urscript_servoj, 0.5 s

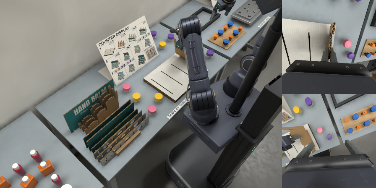R joints -2 3 -7 95 -21 69 6, 434 -337 328, 20 -3 -98, -15 -99 0, 110. L joints -36 52 -5 86 -5 40 45, 484 -115 140, 11 -28 -95, 15 -95 29, 5. Torso joints 582. Base. Camera -310 854 1183, 50 -38 -78, -61 -79 0
servoj([-0.0270, 0.0606, -0.1238, 1.6531, -0.3670, 1.2015, 0.1100]) # right
rq_move(0) # right
servoj([-0.6362, 0.9049, -0.0811, 1.4946, -0.0822, 0.6895, 0.7927]) # left
rq_move(244) # left
set_torso([0.582])
set_base([0.000, 0.000, 0.0000])

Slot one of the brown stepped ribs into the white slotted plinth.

servoj([-0.0275, 0.0614, -0.1235, 1.6523, -0.3673, 1.2019, 0.1109]) # right
servoj([-0.8053, 1.1060, -0.1903, 1.1636, -0.1593, 1.0554, 0.9364]) # left
rq_move(255) # left
set_base([0.000, 0.000, -0.0002])
